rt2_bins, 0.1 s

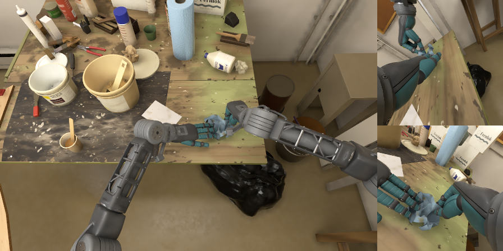R 589 110 846, 3 10 -99, 98 20 5, 0, tips 17 40 125, 26 49 125, 5 42 123, -10 43 56. L 523 259 798, 12 -6 -99, -28 96 -9, 30, tips 56 -104 74, 27 -143 97, 4 -155 100, -18 -145 97. Base. Camera 193 232 1587, 46 4 -89, 1 -100 -4

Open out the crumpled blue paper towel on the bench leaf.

0 128 128 128 128 128 128 255 128 128 128 128 128 128 128 128 128 128 128 128 128 129 123 128 128 128 177 128 128 128 128 128 128 128 128 129 128 128 128 128 128 128
